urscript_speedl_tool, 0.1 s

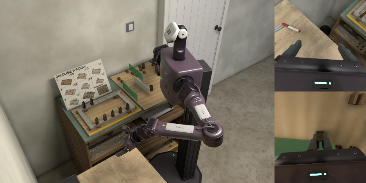R 162 1387 2021, 0 100 0, -72 0 70, 15. L -112 1159 936, -62 77 17, 27 0 96, 110. Base. Camera 1425, -1 63 78, 100 2 0

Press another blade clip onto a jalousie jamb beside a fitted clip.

speedl(in_tool([-0.001, 0.000, -0.060, 0.00, 0.00, 0.00]), a=5) # right
rq_move(254) # right
speedl(in_tool([0.000, 0.000, 0.000, 0.00, 0.00, 0.00]), a=5) # left
rq_move(0) # left
set_base([0.000, 0.000, 0.00])
